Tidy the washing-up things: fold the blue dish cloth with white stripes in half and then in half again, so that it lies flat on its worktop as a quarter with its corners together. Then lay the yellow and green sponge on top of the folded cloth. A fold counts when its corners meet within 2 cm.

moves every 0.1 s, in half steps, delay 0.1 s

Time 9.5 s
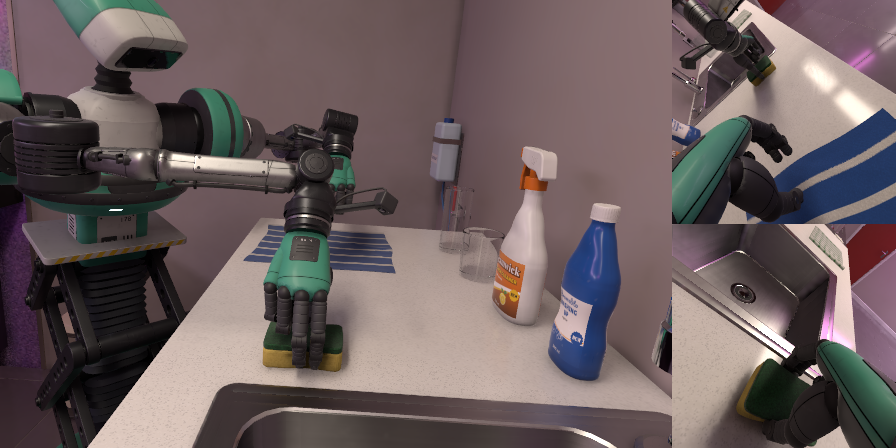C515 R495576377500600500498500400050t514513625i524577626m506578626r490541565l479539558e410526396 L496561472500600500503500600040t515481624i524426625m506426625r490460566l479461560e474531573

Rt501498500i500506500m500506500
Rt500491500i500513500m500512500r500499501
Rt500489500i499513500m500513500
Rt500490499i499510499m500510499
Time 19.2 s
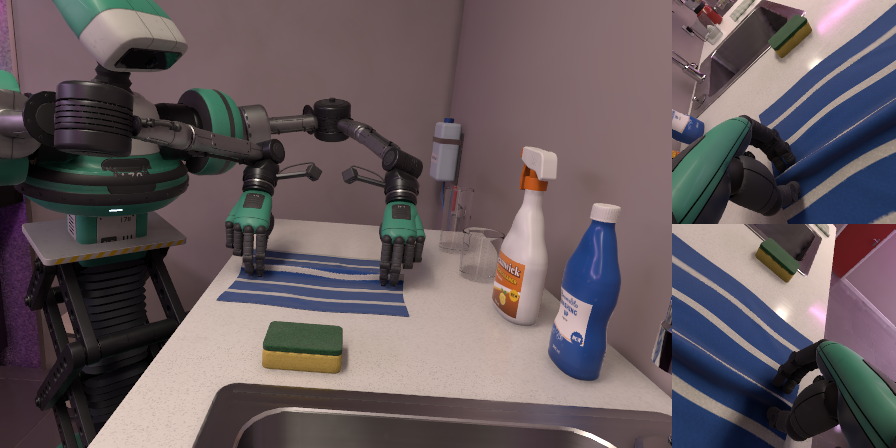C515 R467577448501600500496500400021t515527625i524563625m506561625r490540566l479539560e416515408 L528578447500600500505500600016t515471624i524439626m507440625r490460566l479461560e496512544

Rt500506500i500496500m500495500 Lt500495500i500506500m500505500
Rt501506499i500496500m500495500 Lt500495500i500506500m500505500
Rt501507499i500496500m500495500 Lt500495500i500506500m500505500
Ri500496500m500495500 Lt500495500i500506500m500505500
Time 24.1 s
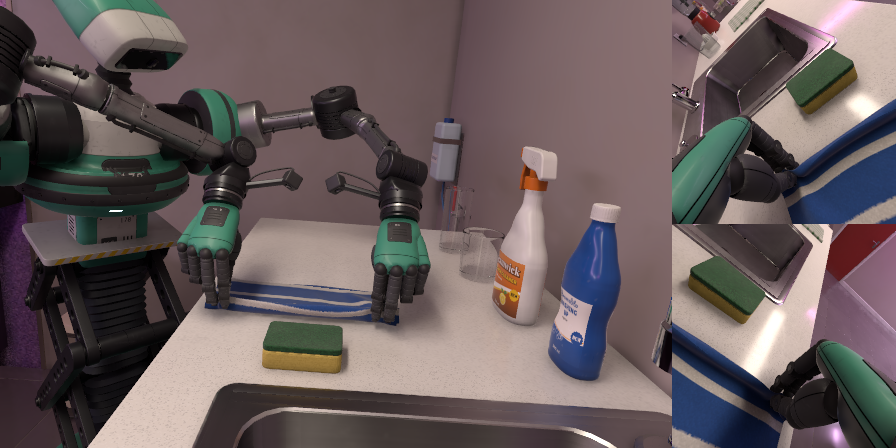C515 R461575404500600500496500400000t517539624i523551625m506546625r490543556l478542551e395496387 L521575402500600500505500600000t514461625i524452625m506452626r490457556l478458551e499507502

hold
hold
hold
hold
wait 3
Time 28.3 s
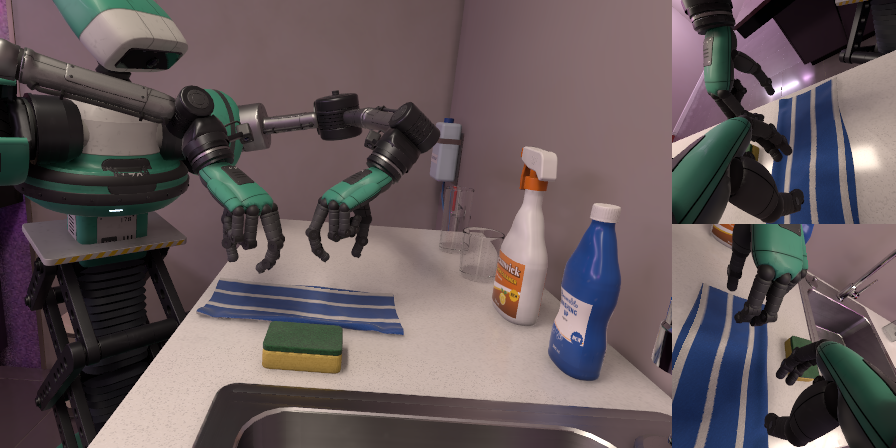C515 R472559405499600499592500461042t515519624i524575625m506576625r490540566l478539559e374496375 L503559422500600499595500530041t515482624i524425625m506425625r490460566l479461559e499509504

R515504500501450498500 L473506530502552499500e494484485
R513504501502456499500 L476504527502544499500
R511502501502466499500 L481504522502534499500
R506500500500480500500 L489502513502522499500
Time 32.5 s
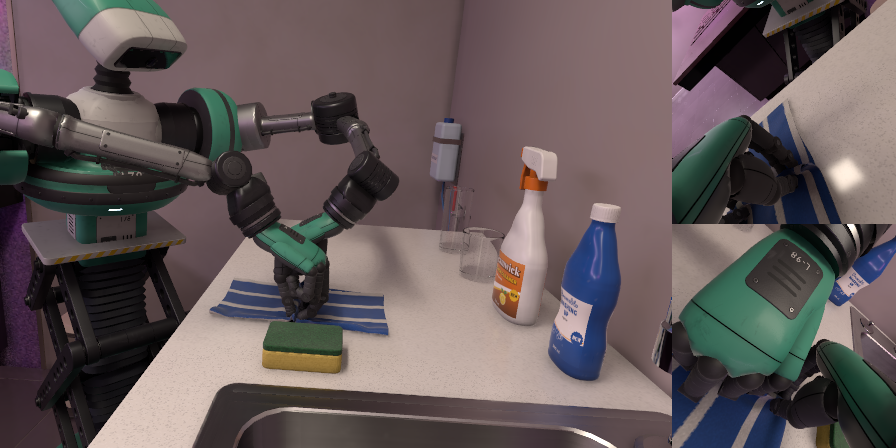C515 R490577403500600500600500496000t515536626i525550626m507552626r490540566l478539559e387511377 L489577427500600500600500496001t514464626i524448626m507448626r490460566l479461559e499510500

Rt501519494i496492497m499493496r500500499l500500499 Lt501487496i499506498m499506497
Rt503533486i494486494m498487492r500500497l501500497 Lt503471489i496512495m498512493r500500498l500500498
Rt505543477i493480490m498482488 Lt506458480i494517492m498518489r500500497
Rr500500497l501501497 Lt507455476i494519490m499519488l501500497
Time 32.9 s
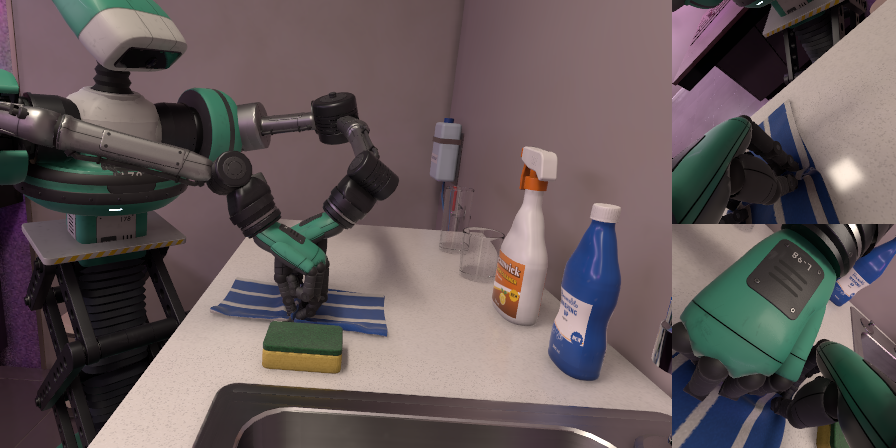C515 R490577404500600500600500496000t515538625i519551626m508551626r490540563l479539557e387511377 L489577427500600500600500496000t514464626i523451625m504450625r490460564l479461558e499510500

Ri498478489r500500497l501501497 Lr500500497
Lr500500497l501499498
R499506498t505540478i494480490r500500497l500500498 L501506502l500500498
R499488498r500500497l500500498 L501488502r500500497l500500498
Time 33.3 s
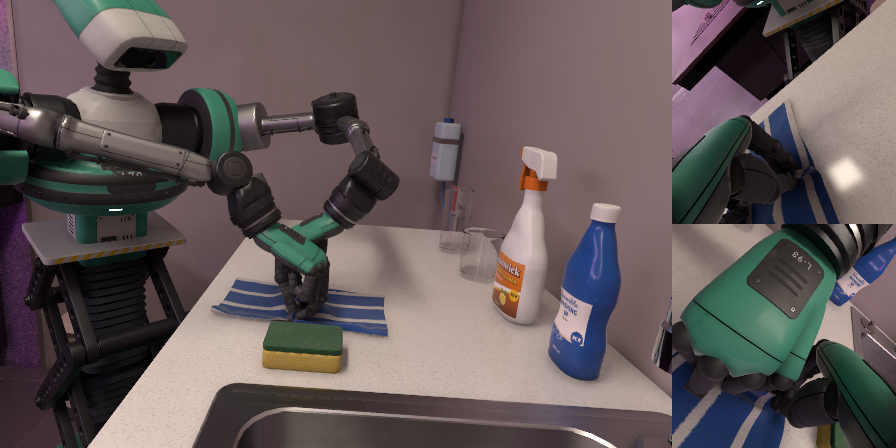C515 R490577404500600500600500496000t516539625i524550626m506550625r490540561l479540554e387511377 L489577427500600500600500496000t514463625i524450626m506450625r490460561l479460556e499510500

R499468498l500500498 L501468502l500500498
R499448498i493480490r500501498l500501498 L500450500r500499497l500499498
R498444501e495472503 L498446501l500499498
R498462501e497480503 L499464502r500499498l500499498
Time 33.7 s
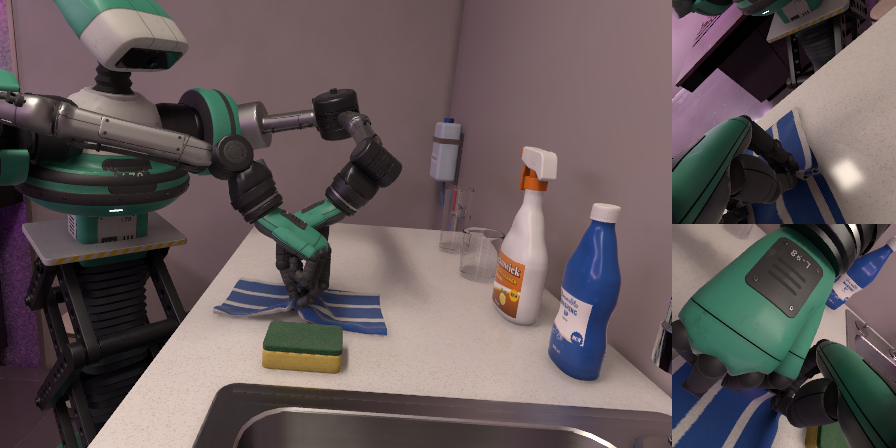C515 R490568403500600500600500496000t516540625i524550626m506550625r490541558l479541552e386507377 L489569427500600500600500496000t514462625i523450625m506450625r490459558l479459553e498506501

Rr499501499l500501499e496490501 L501486502
Lr499499499l500499499
Rr499501499
Rr500502499 Lr499499499
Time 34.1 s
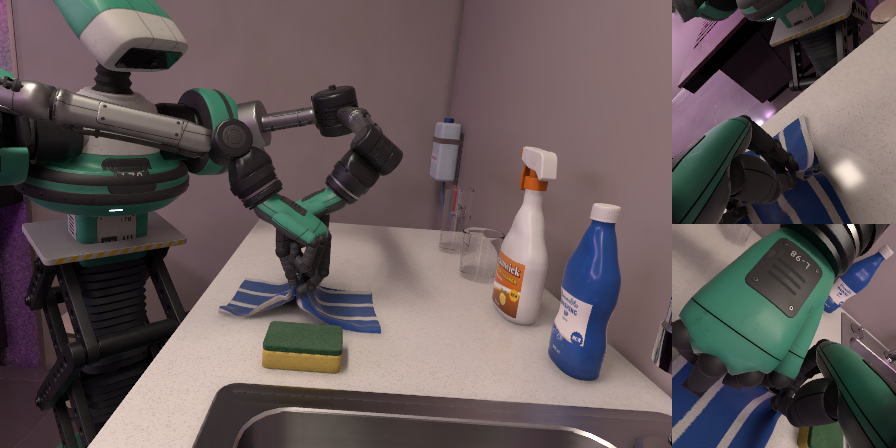C515 R490567403500600500600500496000t516540625i524550626m506550625r490541557l478542551e386506377 L489568427500600500600500496000t514462625i523450625m506450625r490458557l478458551e498506502

Lr500498499
hold
hold
hold
R477484500 L476484502
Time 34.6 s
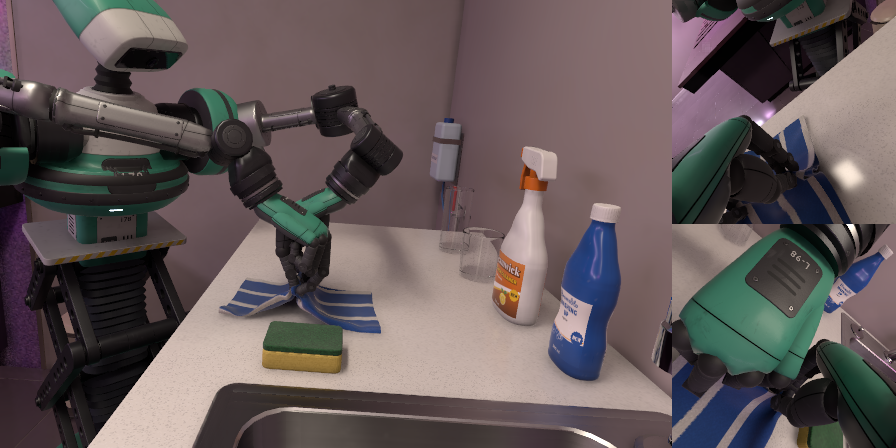C515 R490567403500600500600500496000t516540625i524550626m506550625r490543556l478542551e386506377 L489568427500600500600500496000t514462625i523450625m506450625r490457556l478458551e498506502

R452466500 L451466503
R432450501 L433452503
R424448501 L424448503
R424446501 L424446503
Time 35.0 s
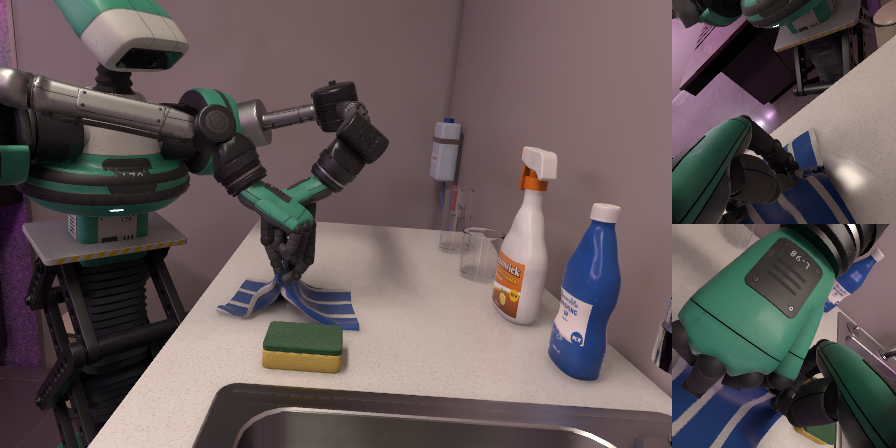C515 R481560404500600500600500496000t516540625i524550626m506550625r490543556l478542551e375501373 L480561428500600500600500496000t514462625i523450625m506450625r490457556l478458551e497501504

R424446501 L424448503
R424446501 L427448505
R424446501 L425448505
R424446501 L422446504
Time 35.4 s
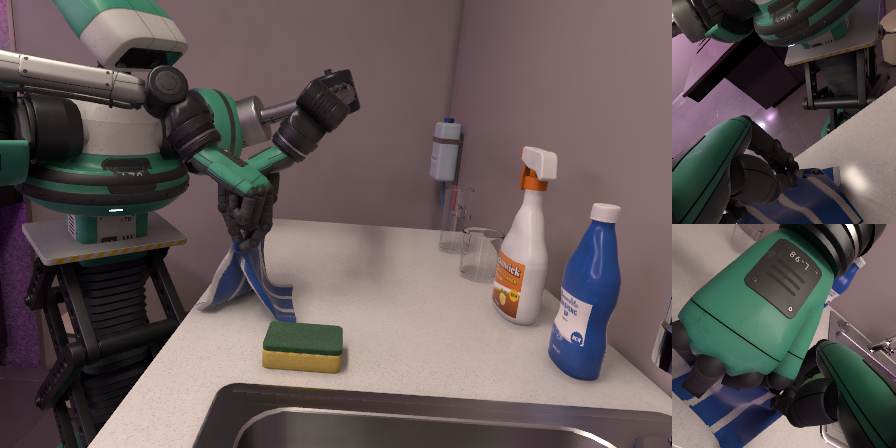C515 R465549404501600500600499496000t516540625i524550626m506550625r490543556l478542551e361498371 L465550428500600500600500496000t514462625i523450625m506450625r490457556l478458551e496495505

R426446501e429486498 L424448503
R438452500e443486503 L439452504
R459464501 L460464504
R508494498 L508494500e504508501
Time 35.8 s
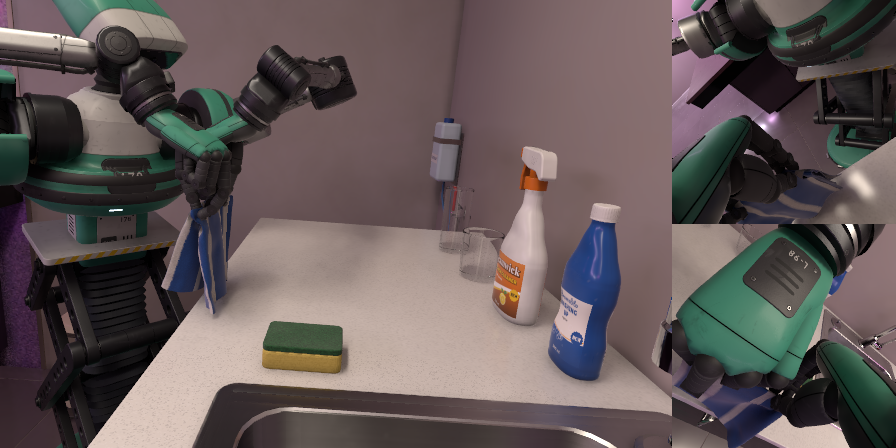C515 R452540405501600500600499496000t516540625i524550626m506550625r490543556l478542551e349495371 L451540429500600500600500496000t514462625i523450625m506450625r490457556l478458551e493490504

R553524496 L553524498
R576548497 L578548498
R578556496 L578556498
R571558496 L574560497
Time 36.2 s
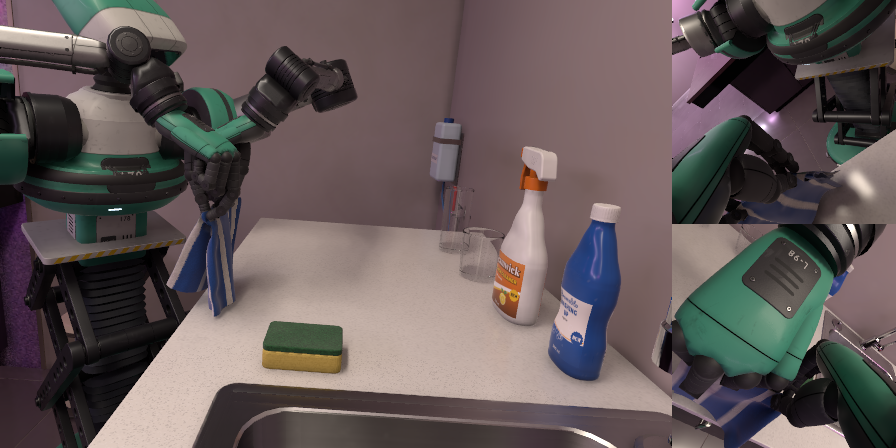C515 R461545405499600500600501496000t516540625i524550626m506550625r490543556l478542551e361496371 L460546429500600500600500496000t514462625i523450625m506450625r490457556l478458551e496496505

R567558497 L570558498
R567560497 L570560498
R569560496 L572560498
R572560498 L572562500
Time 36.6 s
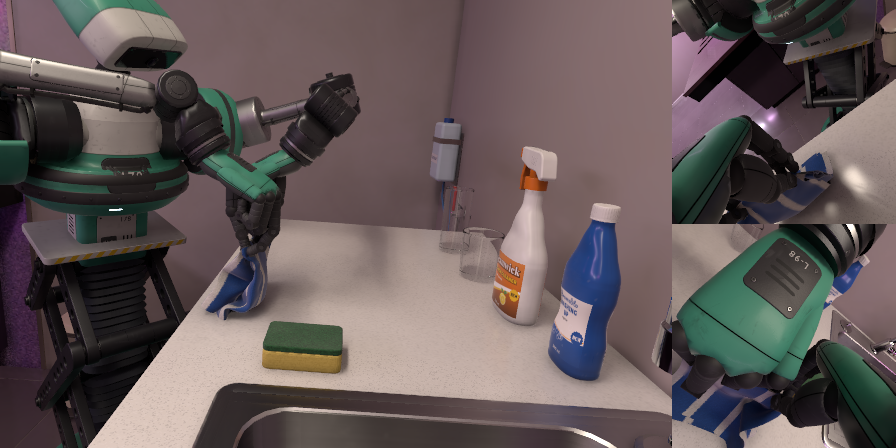C515 R473555404499600500600501496000t516540625i524550626m506550625r490543556l478542551e371500372 L473556428500600500600500496000t514462625i523450625m506450625r490457556l478458551e497500505

R570560498e563526521 L570560498
R565558497 L566558499
R559552497 L562552498
R549542497 L549540497
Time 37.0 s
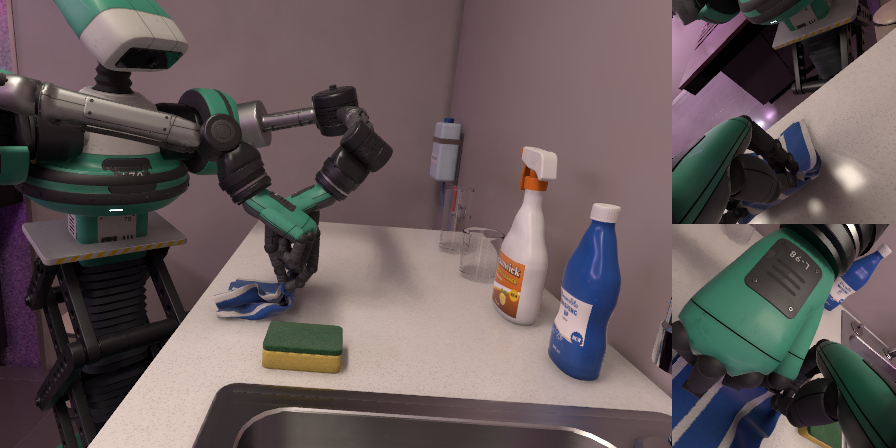C515 R489568403499600500600501496000t516540625i524550626m506550625r490543556l478542551e387507377 L488569428499600500600501496000t514462625i523450625m506450625r490457556l478458551e499508501

R534530497 L533528500
R518516499 L516514500
hold
hold
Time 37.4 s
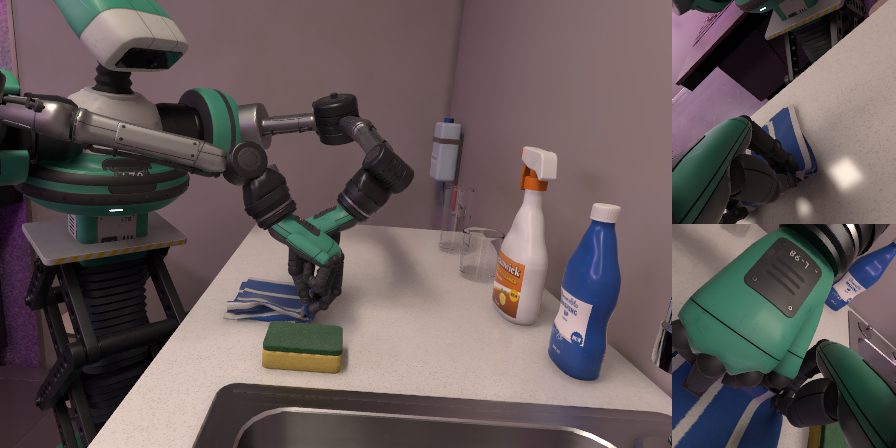C515 R495574403499600500600501496000t516540625i524550626m506550625r490543556l478542551e391510379 L494574427500600500600500496000t514462625i523450625m506450625r490457556l478458551e499510500

hold
hold
Rt504539479 L501500502t506458477i494520490m498518488
Rt502522490i498494497m500497496r500499502l500499501 Lt504471486i497510495m499508493r500501502l500501501
R500498500t499487501i503524503m501525502r500499504l501498505 Lt502498497i500490500m500489499r500501504l501502503
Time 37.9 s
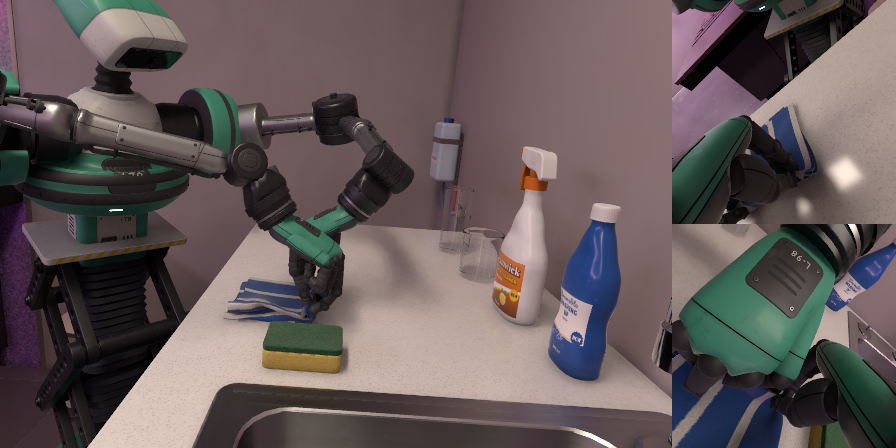C515 R495574403500600500600500496000t516540625i524550626m506550625r490543556l478541551e391510379 L494574427500600500600500496000t514462625i524450626m506449625r490457556l478458551e499510500

Rt499461500i502541501m501544501r500497507l501497506 L500498500t501518500i501479501m500479500r500504507l501502507
R500498500t499452500i499543499m500540501r500498507l500499507 Lt501522500i501476500m501479501r500502508l500501504
Rt500466499i497525497m499526498r500499505l500500504 Lt500521501i500481499m501483501r500501505
Rt500487499i497511498m499509499r500500502l500500503 Lt500508500i499492499m501493500r500499503l500500502
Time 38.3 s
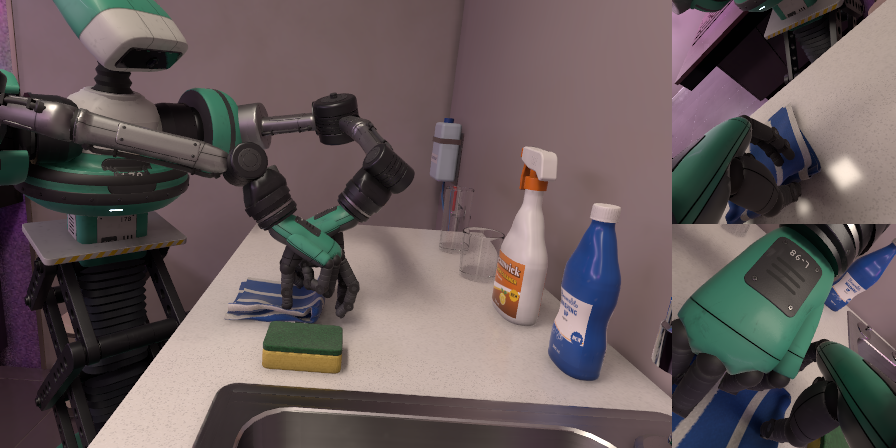C515 R495573403500600500600500496080t515499625i525594626m506594626r490540564l478539558e391510379 L494574427500600500600500496038t515480625i524426626m506427625r490460565l478460557e499510500

Ri499503499r500500502
Rt500501500 Li500501500r500500501
Ll500500501
hold
R500498500
L500498500l501500501
R502494499 L502494499
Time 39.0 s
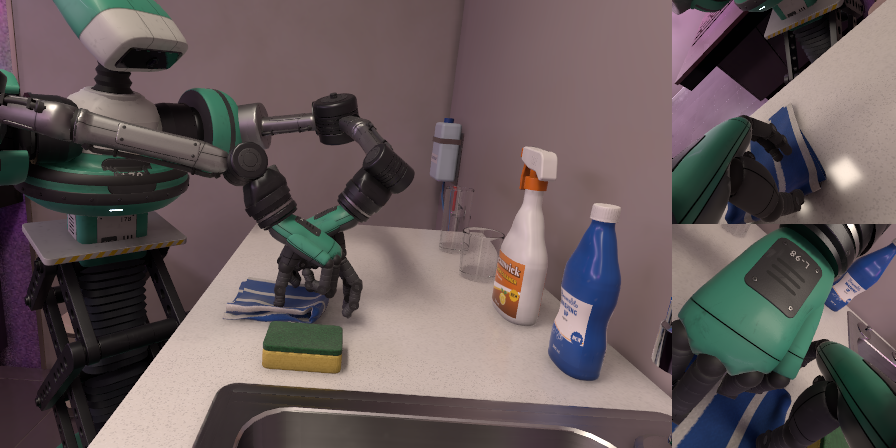C515 R495573403500600500600500496085t515497625i524597625m506597626r490540566l479539560e391510379 L494574427500600500600500496042t515482625i524425625m507425625r490460566l478461559e499510500

R504486501 L504486501
R506468500 L504468501
R504448501 L506446500
R492424500 L512420499
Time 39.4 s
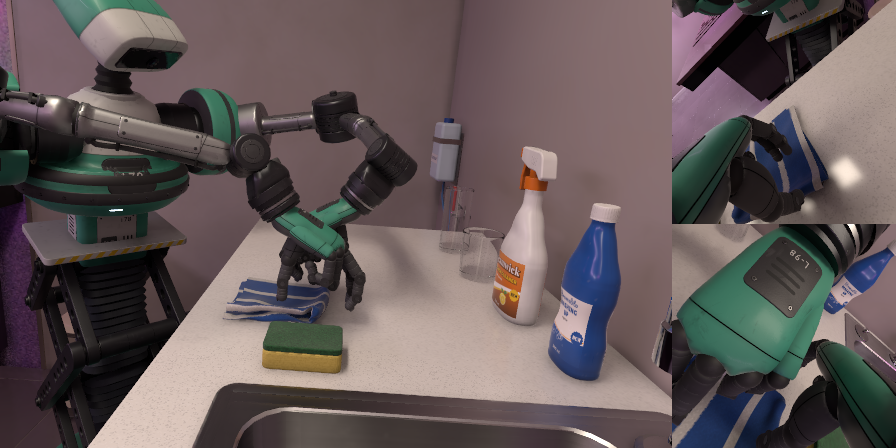C515 R496569403500600500600500496085t515497625i524597625m506597626r490540566l479539560e391509380 L495570427500600500600500496042t515482625i524425625m507425625r490460566l479461560e499509500

R479412499500502500500 L516406506
R471426491500516500500 L509416535
R470456481500532500500 L496436569
R483482475500546500500e487466506 L484454595
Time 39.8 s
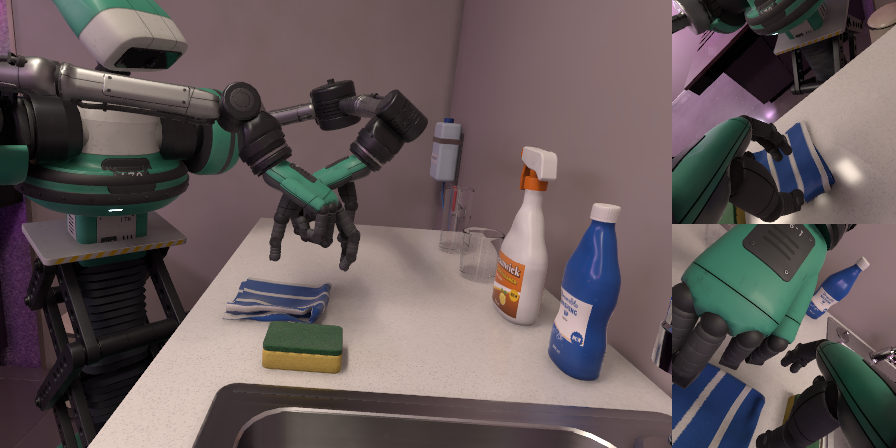C515 R491554401500600500599500485085t515497625i524597625m506597626r490540566l479539560e386500379 L497552434500600500600500496042t515482625i524425625m507425625r490460566l479461560e498502507

R497498472500552500500e502470514 L479464607
R504504470499554502500 L475470610
R504506468499554502500 L473470609
R504506468498554501500 L473470609
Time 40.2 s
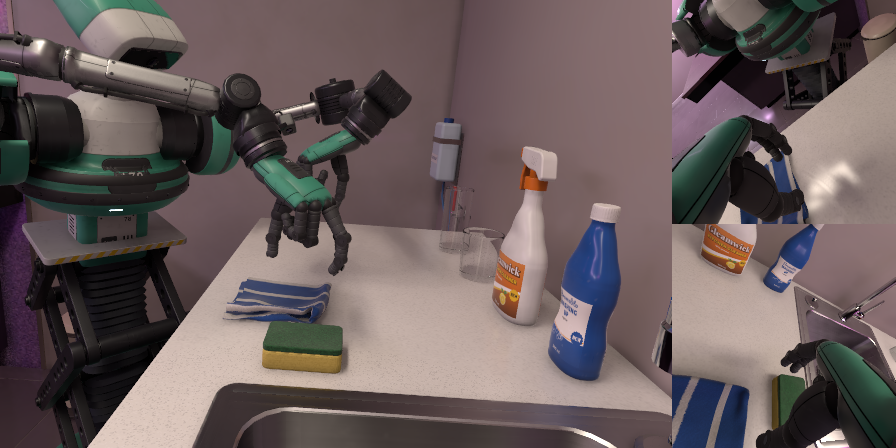C515 R491554395500600500587500450085t515497625i524597625m506597626r490540566l479539560e388496382 L492545455500600499600500496042t515482625i524425625m507425625r490460566l479461560e497502530

R504506468500554500500 L473470609
R504506468500554500500 L473472602502500499500
R504506468498554501500 L477474593
R504506468498554501500 L482480573
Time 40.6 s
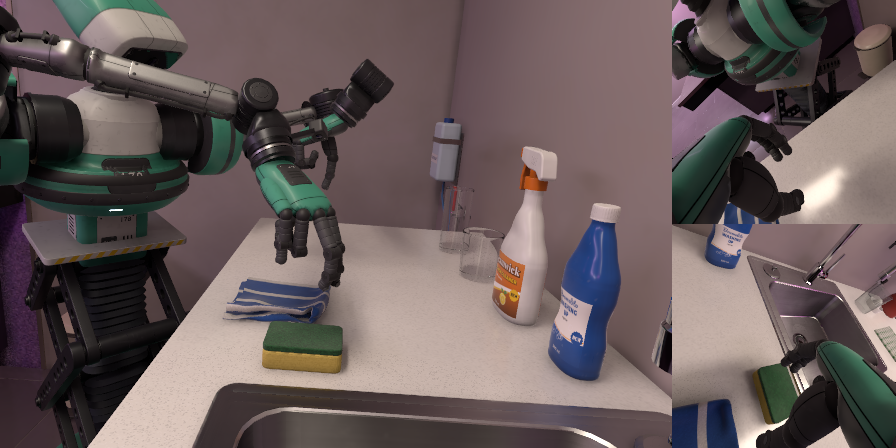C515 R492555388500600500562500421085t515497625i524597625m506597626r490540566l479539560e394495387 L487539476501600499600499496042t515482625i524425625m507425625r490460566l479461560e493507549

R506506467498554501500 L487486553
R506506467500554500500 L493492529
R504508468500552500500
R504506470498550501500
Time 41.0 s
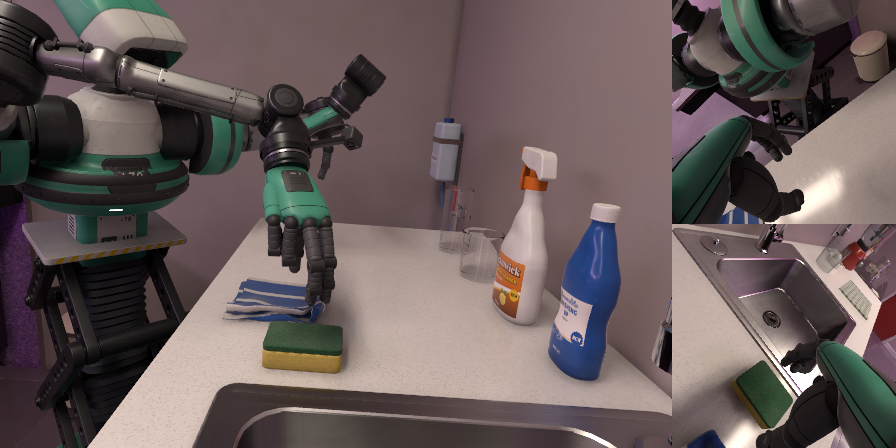C515 R493556383500600501532500405085t515497625i524597625m506597626r490540566l479539560e399496391 L485537483501600499600499496042t515482625i524425625m507425625r490460566l479461560e490511554

R503504472498546501500e538532527
R503502479498536501500e530538519 Le502504499
R502504485500526500500e524536512
R500500492500514500500e515518509
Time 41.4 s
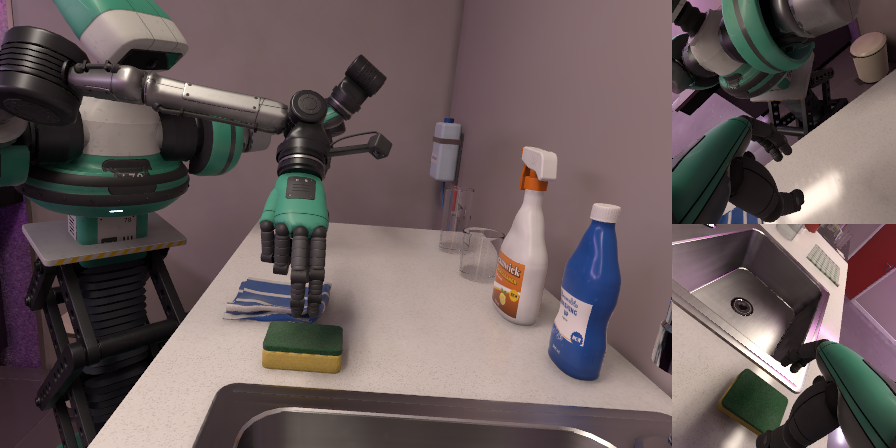C515 R494557377500600500502500400085t515497625i524597625m506597626r490540566l479539560e407504397 L486537483500600500600500496042t515482625i524425625m507425625r490460566l479461560e491511554

hold
R500498500 L498500501
hold
R500502500
R502520499e505518497
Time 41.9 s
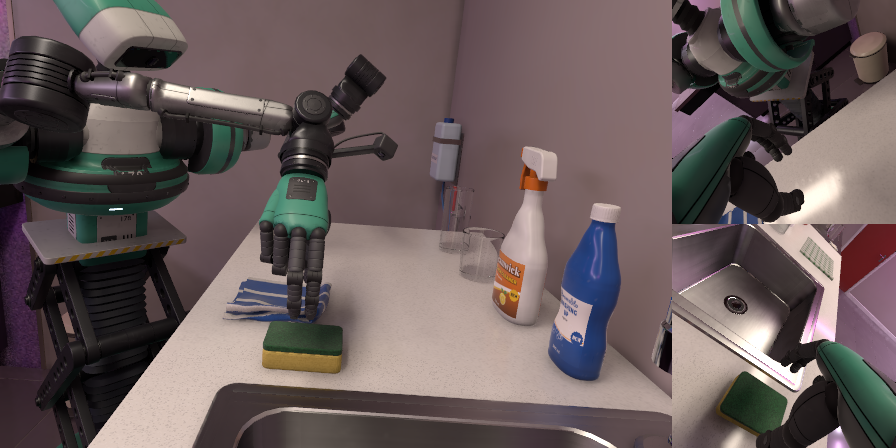C515 R494557377500600500499500400085t515497625i524597625m506597626r490540566l479539560e408505397 L485537483500600500600500496042t515482625i524425625m507425625r490460566l479461560e490511554

R501542498500502500500e504536493
R502558499e506546492
R501556498e504544493
R500550500e502540493
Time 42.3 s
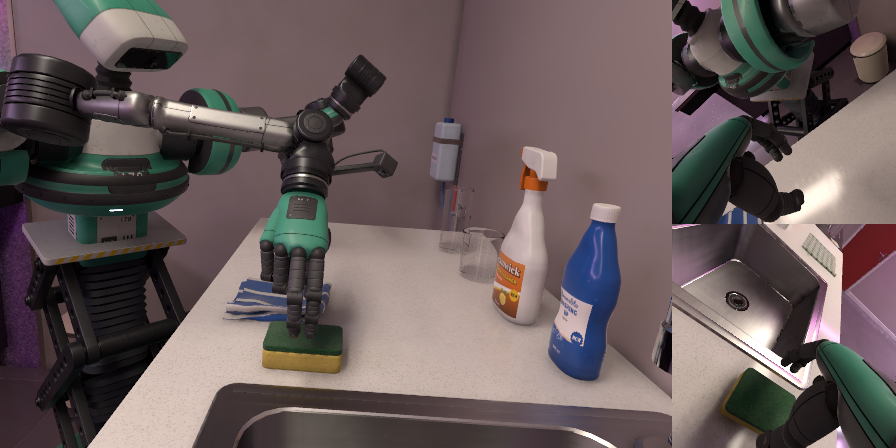C515 R494566376500600500499500400085t515497625i524597625m506597626r490540566l479539560e409513396 L485537483500600500600500496042t515482625i524425625m507425625r490460566l479461560e491512554

R498540501e502538493
R499532502e501532496
R500522500e504522499
R500510500e499514498
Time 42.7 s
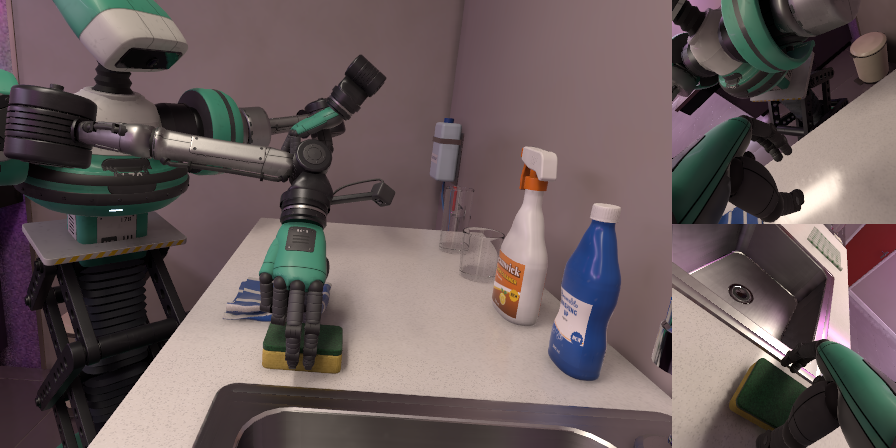C515 R494574376500600500498500400085t515497625i524597625m506597626r490540566l479539560e409519395 L485537483500600500600500496042t515482625i524425625m507425625r490460566l479461560e491511554

Re499506498
hold
hold
R500500500t500502500i500496500m500498500
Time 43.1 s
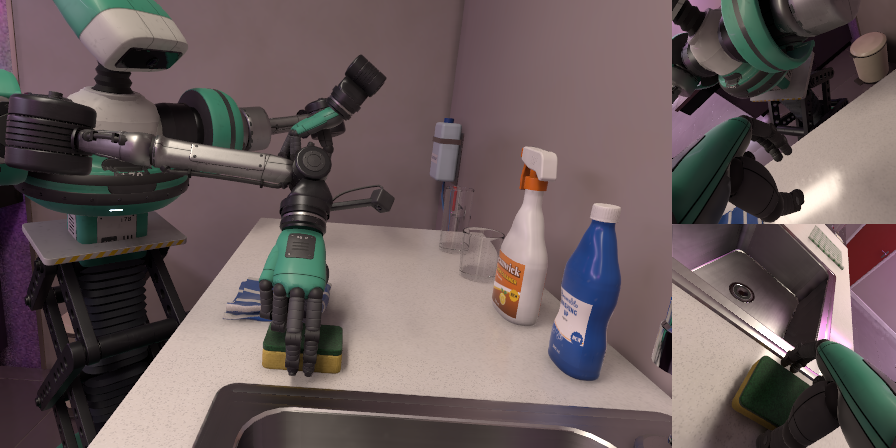C515 R494575376500600500499500400085t515497625i524597625m506597626r490540566l479539560e409520395 L485537483500600500600500496042t515482625i524425625m507425625r490460566l479461560e491511554

Rt500508500i500491500m500492500
Rt500511500i500487500m500489500
Rt500511500i500487500m500489500
Rt500510500i500494500m500489500
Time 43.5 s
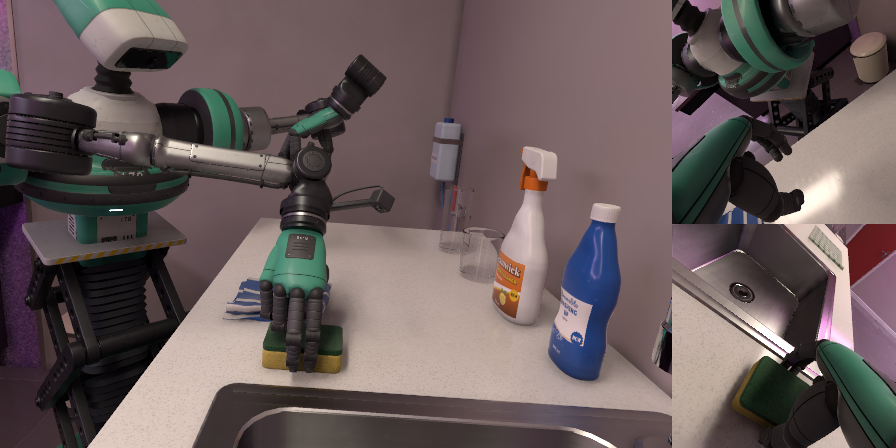C515 R494575376500600500499500400064t515507625i524584625m506586626r490540566l479539560e409520395 L485537483500600500600500496042t515482625i524425625m507425625r490460566l479461560e491511554

Rt500503500i500495500m500495500
Rt500503500m500495500
hold
hold
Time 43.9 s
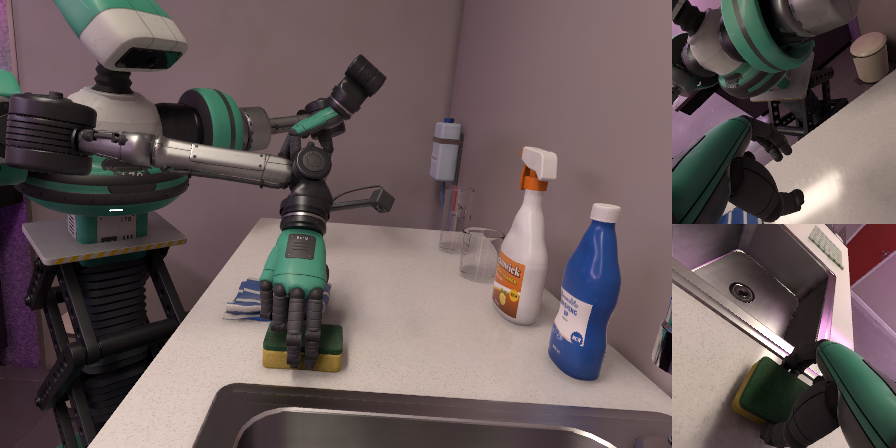C515 R494575376500600500499500400058t515508625i524581625m506581626r490540566l479539560e409520395 L485537483500600500600500496042t515482625i524425625m507425625r490460566l479461560e491511554

Rt500504500
hold
hold
Rt500504500
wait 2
Rt500501500i500499500
Rt500507500i500497500m500496499r500500499l500501499
Rt500512499i499494499m500493498r500500497l501500497
R500496500t501516499i499492500m500492498
R500482500t501515498i499492499m500492498r500500497l501501497
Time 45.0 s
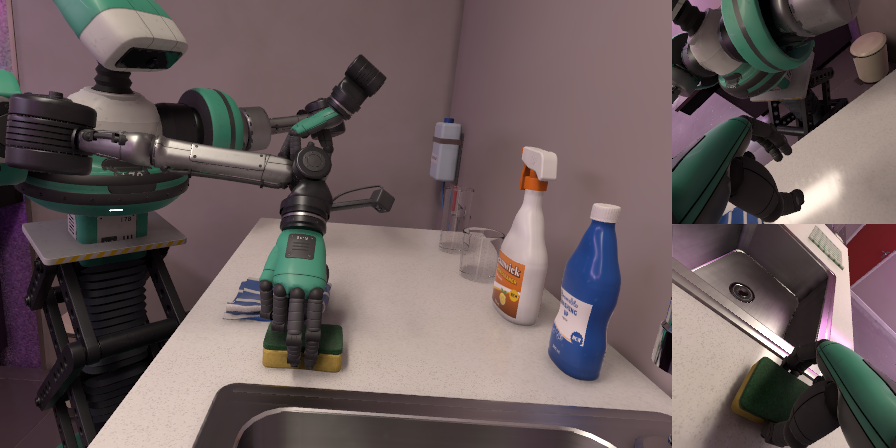C515 R494575376500600500499500400052t515512625i524579625m506578625r490540564l479539558e409520395 L485537483500600500600500496042t515482625i524425625m507425625r490460566l479461560e491511554

R500466500t501513499i500492500m500492499r500500497l501500497e499498498
R500452500t500509499r500500497
R498448501t500505500i500495500m500495500r500500497l500500498
R499444498r500500497l500501498
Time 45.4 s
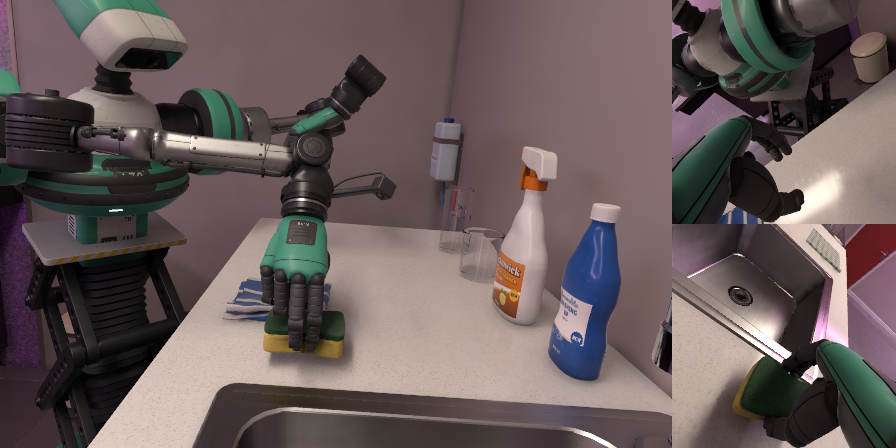C515 R494568376500600500499500400042t515517624i524575626m506574625r490540561l479539555e409517395 L485538483500600500600500496042t515482625i524425625m507425625r490460566l479461560e491512554

R498452501t500503500r500501499l500501499
R500470500i500497500r499502500l500501500
R500488500t500503500r499501502l500500502
R500498500i500498500m500497500
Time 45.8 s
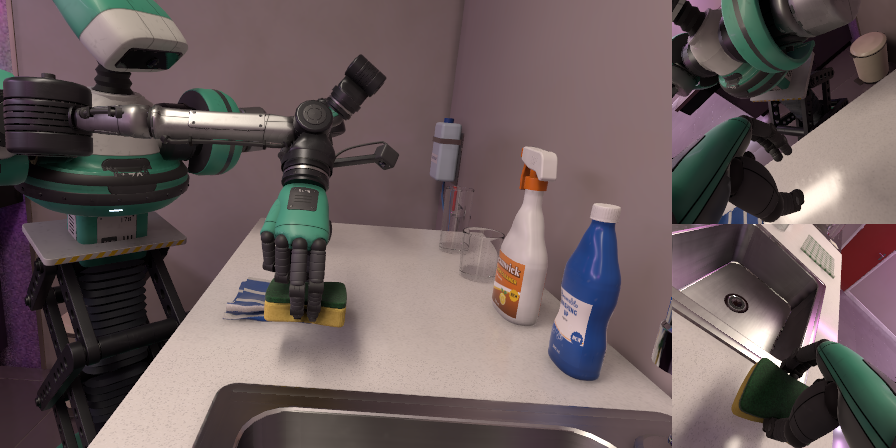C515 R494560376500600500498500400045t515514625i524575626m506574625r490541559l479540554e409514395 L485537483500600500600500496042t515482625i524425625m507425625r490460566l479461560e491512554

Rr500500503l500499502
R497498505t500504499l500499502
R490490525m500497499r500500502
R482482548500502500500r500500502l501500502
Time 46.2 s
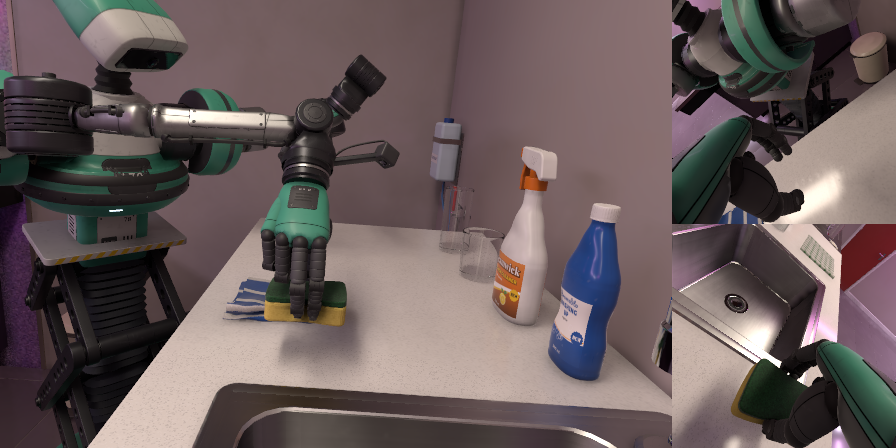C515 R494560377500600500499500400048t515512625i524575626m506574626r490541562l478539556e408514395 L485537483500600500600500496042t515482625i524425625m507425625r490460566l479461560e491512554

R472476574
R466478592
R463488603500502500500e497466505
R461502603e501462512
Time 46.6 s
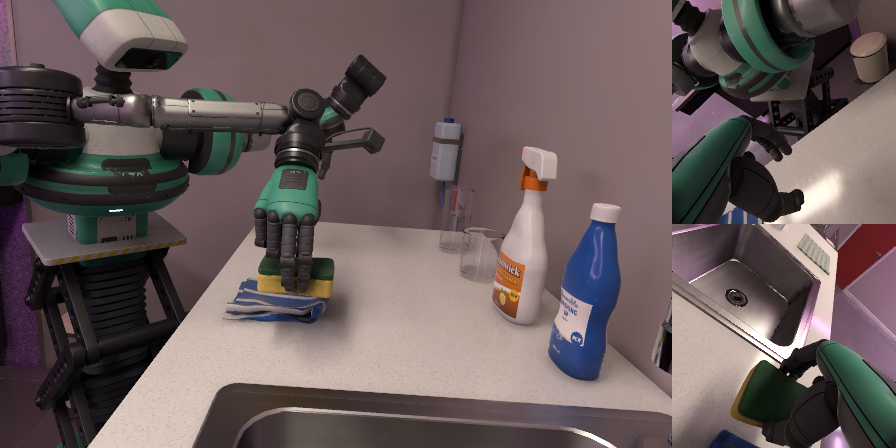C515 R488556393501600500498500400048t515512624i524575626m506574626r490541564l479539558e407510394 L485537483500600500600500496042t515482625i524425625m507425625r490460566l479461560e491512554

R461518603501502502500
R463530595
R474552567l500500501
R486564535r500499501e511538503
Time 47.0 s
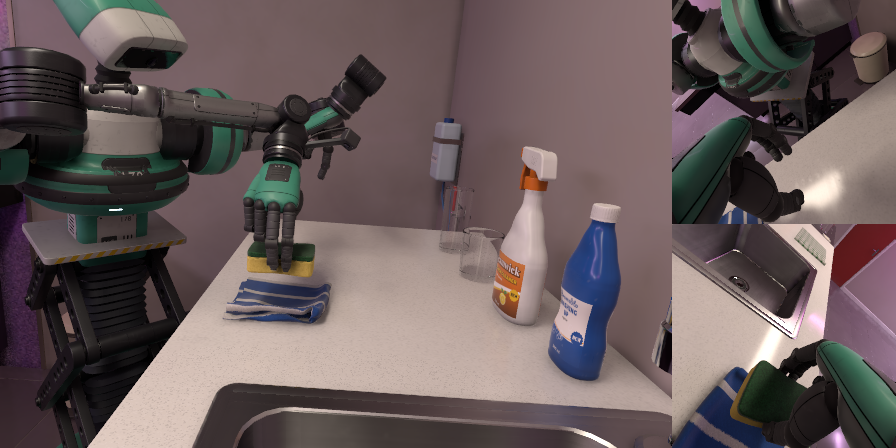C515 R482559410501600499497499400048t515512624i524575626m506574626r490541564l479540558e407508396 L485537483500600500600500496042t515482625i524425625m507425625r490460566l479461560e491511554

R495560514e508540500
R499542504
R501528502
R500522500
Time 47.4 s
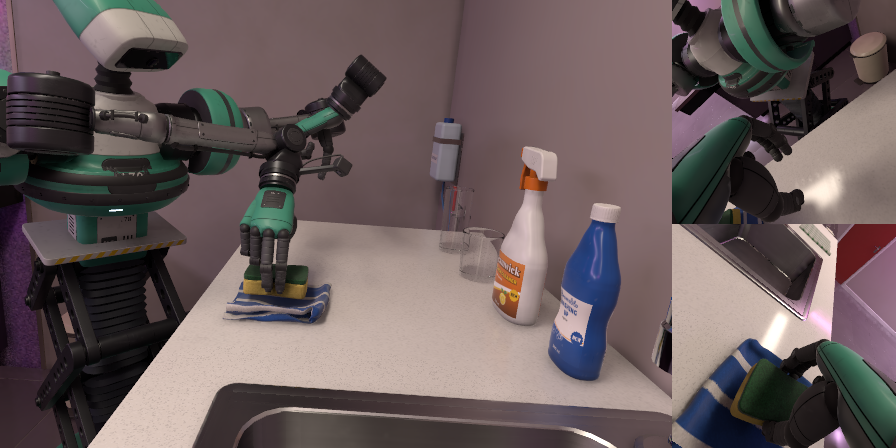C515 R480570415500600500496500400048t515512624i524575626m506574626r490540565l479539559e409514396 L485538483500600500600500496042t515482625i524425625m507425625r490460566l479461560e491512554

R498512501
hold
R500500500
hold
